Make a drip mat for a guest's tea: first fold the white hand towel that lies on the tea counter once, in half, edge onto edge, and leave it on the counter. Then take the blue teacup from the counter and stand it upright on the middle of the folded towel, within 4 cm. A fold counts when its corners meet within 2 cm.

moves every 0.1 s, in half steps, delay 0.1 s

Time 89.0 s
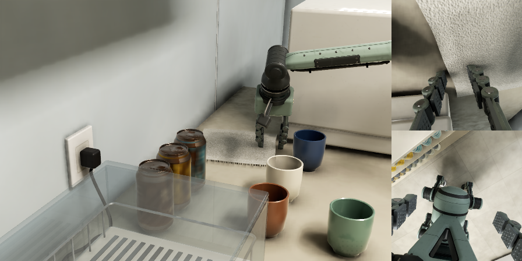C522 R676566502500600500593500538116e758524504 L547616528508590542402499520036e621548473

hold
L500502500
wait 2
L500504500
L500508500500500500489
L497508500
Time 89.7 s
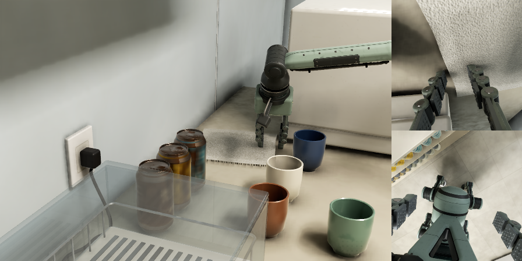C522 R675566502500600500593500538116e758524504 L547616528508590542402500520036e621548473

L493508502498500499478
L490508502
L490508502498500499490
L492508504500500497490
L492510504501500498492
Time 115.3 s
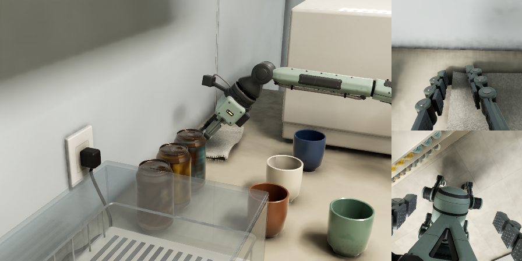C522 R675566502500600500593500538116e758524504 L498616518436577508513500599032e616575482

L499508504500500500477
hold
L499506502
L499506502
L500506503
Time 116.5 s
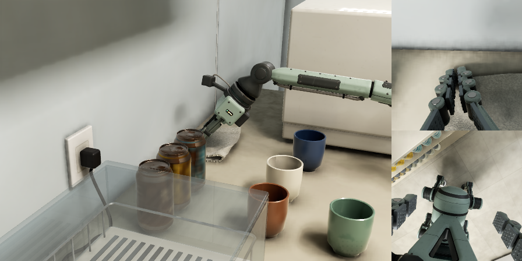C522 R675566502500600500593500538116e758524504 L498616519436577508513500599005e615576481

hold
hold
hold
hold
L500498500501498498500
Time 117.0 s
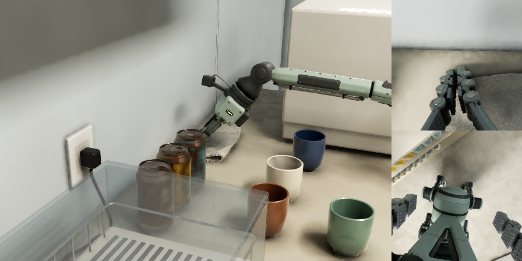C522 R675566502500600500593500538116e758524504 L498616519436577508513500599003e615576481

L503488500503496500500
L508474496506492499500
L516466493510488498500
L525482489513484497500
L527504489513484497500
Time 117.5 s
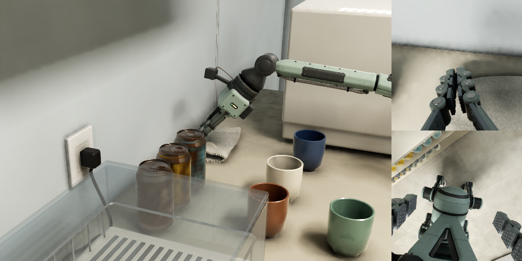C522 R675566502500600500593500538116e758524504 L500611518437577509506494600003e618573482

L519516493508488499500
L505516497504492498500
L501512498
hold
L500500500502500501500
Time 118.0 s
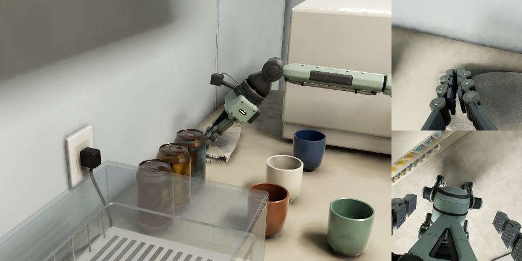C522 R675566502500600500593500538116e758524504 L504614516437577508498488599003e623573485

hold
hold
L502498501500500500527
L503494500
L503490497
L503482497
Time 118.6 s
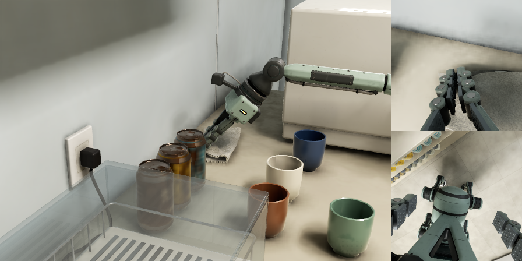C522 R675566502500600500593500538116e758524504 L504613517437577509499488599007e624572485

L508464494498502499500
L515446489500508497510
L531432482498522493500e524432486
L545430477496532492512
L544446479496532492500
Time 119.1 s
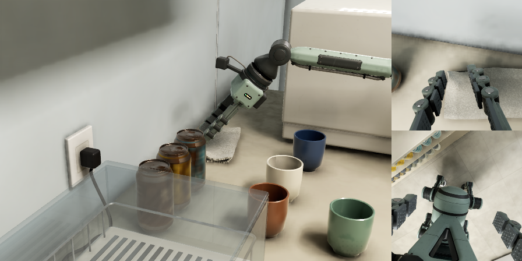C522 R675566503500600500593500538116e758524504 L508602514440579513506489599036e627563483

L534472484497526495500
L516492493497514497500
L504498498498504499500
hold
hold
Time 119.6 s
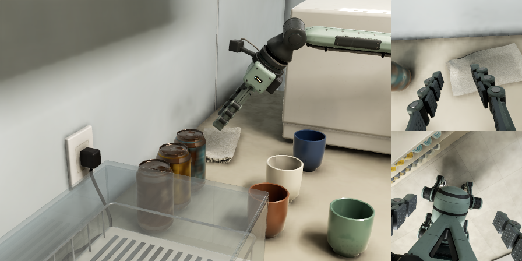C522 R675566502500600500593500538116e758524504 L516594510446581522525490596047e632552481

L517500496500502500503
L538498492498504499514
L566492487497508500500
L579492483496508502500
L554494488496506502500e553512518
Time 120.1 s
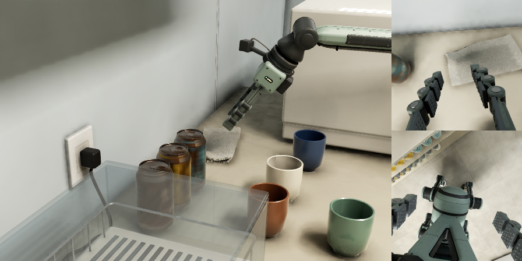C522 R675566502500600500593500538116e758524504 L524593509447581524529491595048e640549482

Le512546526
Le491564529
Le485568527
Le484566523
Le479568519
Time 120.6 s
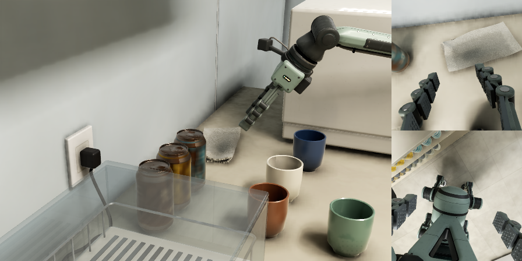C522 R675566502500600500593500538116e758524504 L531592507447581524531493595062e646561488

Le477568515
Le475568511
Le469566506
Le463570501
L500500500501500498500e461564496
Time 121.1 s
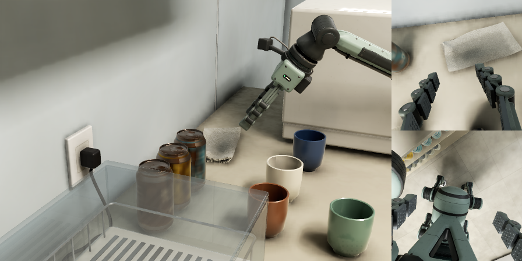C522 R675566502500600500593500538116e758524504 L530592507447581524531493595061e640579492

L506500499501500498513e465560495
L540496489497504500500e504548501
L582492482496510502527
L603488479496512502500
L606492476494512501533
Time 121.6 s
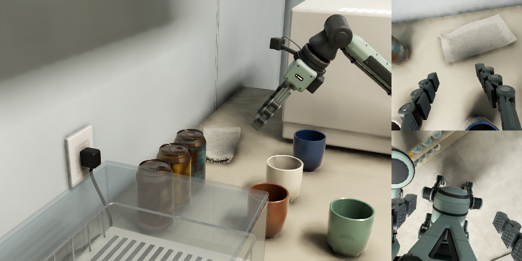C522 R675566502500600500593500538116e758523504 L540591506447581524535494594066e639594493

L602502478494514501500
L596508478494514501510
L568518484493508499500
L535526493494506498500e523530498
L513520497e501524498
